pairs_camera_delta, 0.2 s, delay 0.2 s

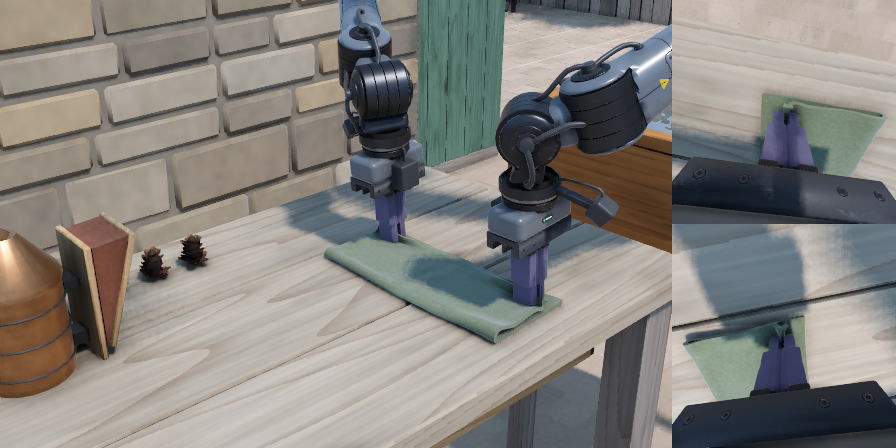R 80 9 1188, 10 88 46, 76 -36 53, 4. L 234 81 1017, 10 88 46, -77 36 -53, 4. Base. Camera 520, -3 -91 -41

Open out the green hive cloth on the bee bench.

R: position x=-1 y=-7 z=-3 rotation rx=-0.1 ry=-0.2 rz=+0.6 grip=-4 | L: position x=+0 y=-8 z=-3 rotation rx=-0.4 ry=+0.0 rz=+0.2 grip=-4 | base forward=+0 left=+0 turn_left=+0.0
